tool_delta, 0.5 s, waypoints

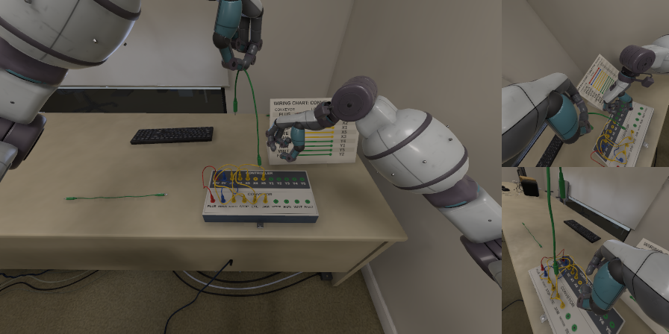R 86 384 438, -28 94 -20, -56 0 83, 12, tips 24 35 133, 26 82 135, 8 54 93. L -20 130 422, 0 100 0, -57 0 -82, 0, tips 24 -49 134, 28 -65 136, 9 -56 79. Base. Head 0 45. Camera 628, 0 71 71, 100 0 0

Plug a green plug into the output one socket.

R538515510499503500501t500500500i500500500m500500500 L506498499500501501500t501495497i501505497m500500500 B500500500
